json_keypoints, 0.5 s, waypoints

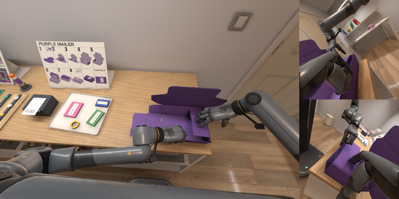R 421 -277 921, 0 1 -100, 1 100 1, 96, tips 17 -13 122, 29 102 125, 6 110 124, -18 107 121. L 339 -127 891, 13 -42 -90, -27 86 -44, 0, tips 23 -44 80, 24 -48 124, 6 -44 75, -13 -40 67. Base. Camera 123 6 1504, 59 4 -81, 8 -100 0
{"right": {"points": [420.8, -278.9, 1040.8, 420.0, -335.5, 920.1, 421.5, -219.5, 921.5], "thumb": [16.9, -12.7, 121.9], "index": [28.7, 102.3, 124.7], "middle": [5.6, 110.1, 123.8], "ring": [-18.0, 106.9, 120.6]}, "left": {"points": [323.5, -76.0, 999.2, 335.9, -118.0, 887.0, 341.2, -135.2, 895.8], "thumb": [23.4, -43.9, 80.5], "index": [23.5, -47.5, 124.0], "middle": [5.6, -43.6, 75.4], "ring": [-13.1, -40.4, 67.1]}, "base": [0.0, 0.0, 0.000]}

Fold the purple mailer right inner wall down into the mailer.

{"right": {"points": [421.8, -282.9, 1038.9, 420.4, -340.8, 919.0, 421.9, -225.0, 918.9], "thumb": [17.0, -12.5, 121.9], "index": [29.2, 106.4, 122.9], "middle": [5.6, 103.6, 125.9], "ring": [-17.9, 107.0, 120.6]}, "left": {"points": [336.6, -76.3, 999.4, 349.2, -118.2, 887.2, 354.5, -135.4, 896.0], "thumb": [23.4, -44.1, 80.5], "index": [23.6, -46.7, 123.6], "middle": [5.6, -43.6, 75.3], "ring": [-13.0, -40.4, 67.0]}}
